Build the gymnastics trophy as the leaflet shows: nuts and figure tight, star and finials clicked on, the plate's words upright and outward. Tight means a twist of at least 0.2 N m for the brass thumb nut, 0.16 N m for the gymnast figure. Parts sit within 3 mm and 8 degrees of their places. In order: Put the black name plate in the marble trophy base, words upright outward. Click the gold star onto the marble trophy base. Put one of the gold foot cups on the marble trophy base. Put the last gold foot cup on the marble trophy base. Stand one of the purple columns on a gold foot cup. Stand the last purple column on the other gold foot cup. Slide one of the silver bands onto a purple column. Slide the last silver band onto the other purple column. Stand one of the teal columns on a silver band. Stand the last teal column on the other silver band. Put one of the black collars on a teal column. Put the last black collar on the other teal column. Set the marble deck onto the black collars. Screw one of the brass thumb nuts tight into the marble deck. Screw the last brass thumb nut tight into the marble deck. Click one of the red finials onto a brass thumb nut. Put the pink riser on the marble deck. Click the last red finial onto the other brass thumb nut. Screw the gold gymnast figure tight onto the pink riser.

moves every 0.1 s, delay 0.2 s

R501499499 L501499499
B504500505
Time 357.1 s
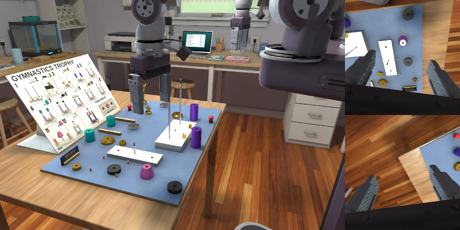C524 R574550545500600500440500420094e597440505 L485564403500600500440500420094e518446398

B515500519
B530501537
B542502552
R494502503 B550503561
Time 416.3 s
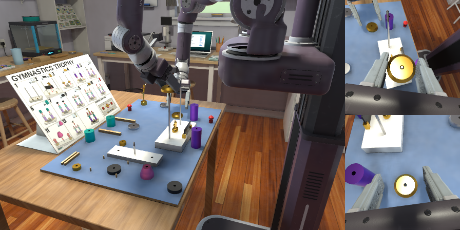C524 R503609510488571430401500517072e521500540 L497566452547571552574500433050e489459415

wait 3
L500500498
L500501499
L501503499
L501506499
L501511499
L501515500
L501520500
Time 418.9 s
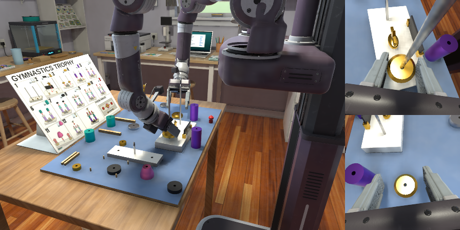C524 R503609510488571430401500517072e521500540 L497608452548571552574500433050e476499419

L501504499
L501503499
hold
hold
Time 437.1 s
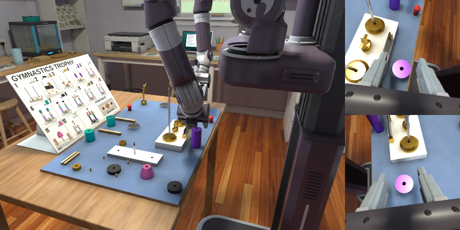C524 R521599502476571434406500534054e534489543 L519599449518571569597500474054e490492415

L503510500
L502511500
L500510499
L500509499
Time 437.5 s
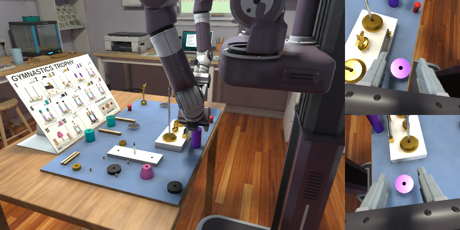C524 R521599502476571434406500534054e534489543 L520603450518570569597500474054e491495416

L500506499
L501503499
hold
hold
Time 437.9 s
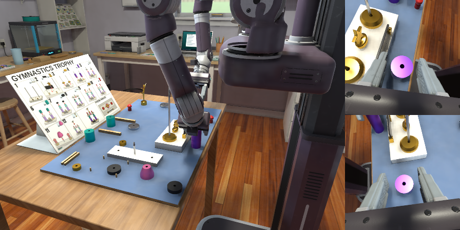C524 R521599502476571434406500534054e534489543 L520606450518570569597500474054e490499416

L500499500500500500460
L500499500500500500460
L501499499500500500460
L501500499500500500490
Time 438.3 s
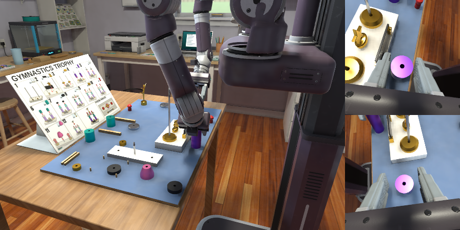C524 R521599502476571434406500534054e534489543 L520606450518571569597500474035e490500416

L501500499500500500490
L500500499500500500490
hold
hold
hold
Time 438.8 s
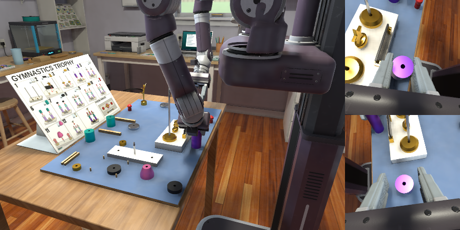C524 R521599502476571434406500534054e534489543 L520606450518570569597500474035e490500416

hold
L501499499
L501498499
L501495499
L501491499
L500485498
L499479498
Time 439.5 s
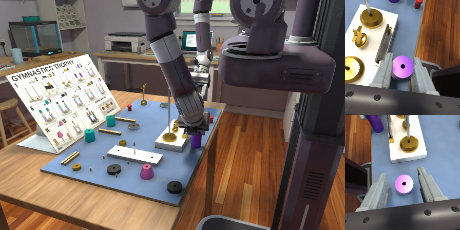C524 R521599502476571434406500534054e534489543 L520606449518571568597500474035e490499416

L496472497
L494466497
L492460496
L492456496501501500500
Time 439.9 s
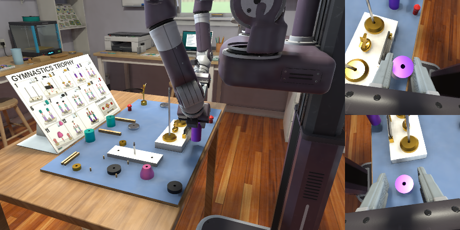C524 R521599502476571434406500534054e534489543 L519597449518571568597500475035e491490414

L492454497
L491453499501502500500
L490453500500503499500
L488453501500504499500
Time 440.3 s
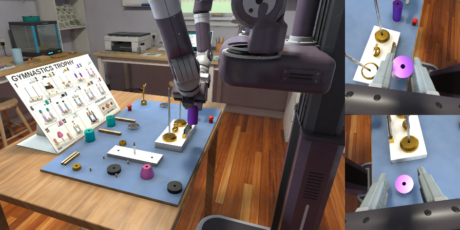C524 R521599502476571434406500534054e533489543 L515579447518571568597501474035e494470410

L488455502501505499500
L488458504501504499500
L486465505501503500500
L483472506501503500500
